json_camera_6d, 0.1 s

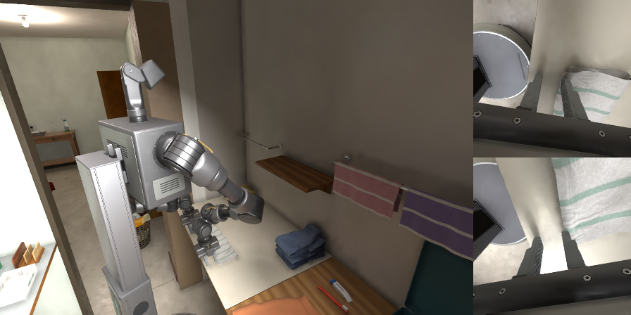R -125 513 1148, 17 90 39, 88 -32 35, 30. L -252 435 1389, 18 91 38, 88 -32 35, 30. Base. Camera 874, -5 -94 -33
{"right": {"position": [-0.125, 0.513, 1.148], "rotation": [-0.443, -0.288, 0.849, 0.880, -0.318, 0.351], "gripper": 0.030}, "left": {"position": [-0.252, 0.435, 1.389], "rotation": [-0.442, -0.275, 0.854, 0.880, -0.319, 0.352], "gripper": 0.030}, "base": [0.000, 0.000, 0.000]}

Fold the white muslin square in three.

{"right": {"position": [-0.125, 0.506, 1.146], "rotation": [-0.443, -0.284, 0.850, 0.884, -0.299, 0.360], "gripper": 0.030}, "left": {"position": [-0.252, 0.430, 1.388], "rotation": [-0.442, -0.275, 0.854, 0.884, -0.298, 0.361], "gripper": 0.035}, "base": [0.000, 0.000, 0.000]}
